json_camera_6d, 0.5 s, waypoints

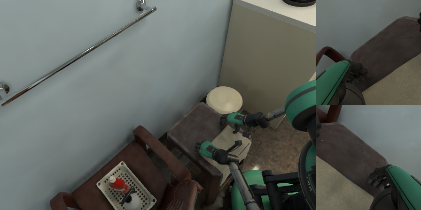R 399 129 1195, -4 54 84, -76 -56 33, 64, tips 15 6 124, 21 86 125, 4 86 125, -12 86 121, -28 88 109. L 262 249 1129, 5 45 89, 68 64 -36, 64, tips 15 -6 124, 21 -85 125, 4 -86 125, -12 -86 121, -27 -88 109. Camera 1611, -12 -57 -81
{"right": {"position": [0.399, 0.129, 1.195], "rotation": [-0.648, 0.627, -0.431, -0.761, -0.561, 0.326], "gripper": 0.064, "thumb": [0.015, 0.006, 0.124], "index": [0.021, 0.086, 0.125], "middle": [0.004, 0.086, 0.125], "ring": [-0.012, 0.086, 0.121], "little": [-0.028, 0.088, 0.109]}, "left": {"position": [0.262, 0.249, 1.129], "rotation": [0.734, -0.622, 0.271, 0.677, 0.642, -0.361], "gripper": 0.064, "thumb": [0.015, -0.006, 0.124], "index": [0.021, -0.085, 0.125], "middle": [0.004, -0.086, 0.125], "ring": [-0.012, -0.086, 0.121], "little": [-0.027, -0.088, 0.109]}}

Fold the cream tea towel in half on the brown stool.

{"right": {"position": [0.380, 0.113, 1.211], "rotation": [-0.648, 0.628, -0.431, -0.760, -0.565, 0.321], "gripper": 0.061, "thumb": [0.015, 0.011, 0.125], "index": [0.021, 0.085, 0.125], "middle": [0.004, 0.086, 0.125], "ring": [-0.012, 0.086, 0.122], "little": [-0.028, 0.088, 0.109]}, "left": {"position": [0.245, 0.238, 1.142], "rotation": [0.734, -0.622, 0.274, 0.678, 0.644, -0.354], "gripper": 0.061, "thumb": [0.015, -0.009, 0.124], "index": [0.021, -0.085, 0.125], "middle": [0.004, -0.086, 0.125], "ring": [-0.012, -0.086, 0.122], "little": [-0.027, -0.088, 0.109]}}
